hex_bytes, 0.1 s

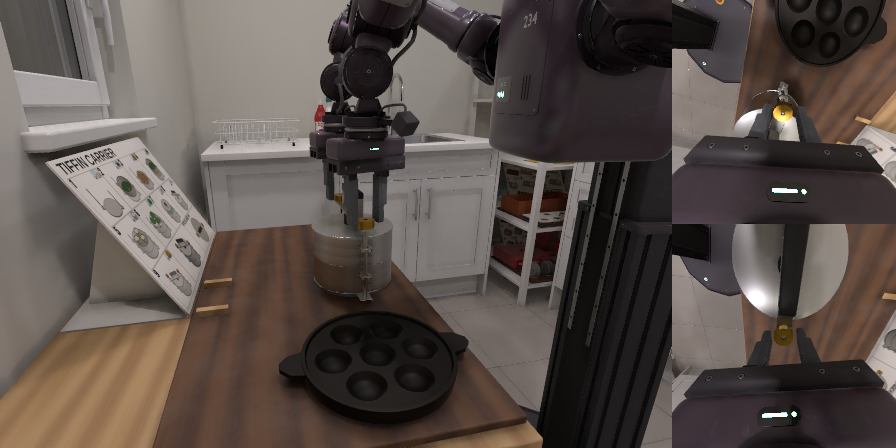R 7 173 733, 0 100 0, -92 0 -38, 35. L 43 170 559, 0 100 0, -90 0 -43, 35. Base. Camera 1115, -1 31 95, 100 2 0

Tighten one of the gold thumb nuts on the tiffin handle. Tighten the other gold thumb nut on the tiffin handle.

800800800801804569AD87F98017FE7FB7FF555AD7800800800
